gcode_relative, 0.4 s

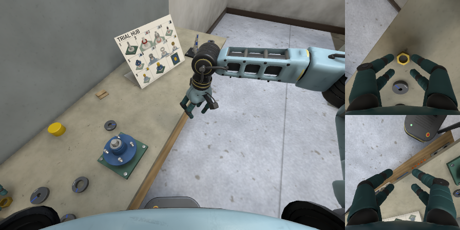R 454 -96 181, 0 0 -100, -43 90 0, 38, tips 19 -27 131, 19 27 131, -19 28 131, -19 -27 132. L 161 624 49, 0 0 -100, 97 25 0, 34, tips 19 25 131, 19 -25 131, -19 -25 131, -19 25 131. Base. Camera 124 1 619, 57 -1 -82, -2 -100 0

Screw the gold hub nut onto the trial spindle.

T1 G91 G1 X0.0 Y0.0 Z0.0 A0.0 B0.0 C0.0 S38.0
T2 G91 G1 X1.2 Y-0.1 Z-23.0 A0.2 B-0.3 C4.4 S20.5
T2 M100 (thumb) 0.0 -6.2 0.0
T2 M100 (index) 0.0 6.8 0.0
T2 M100 (middle) 0.0 5.4 0.0
T2 M100 (ring) 0.0 -5.1 0.0
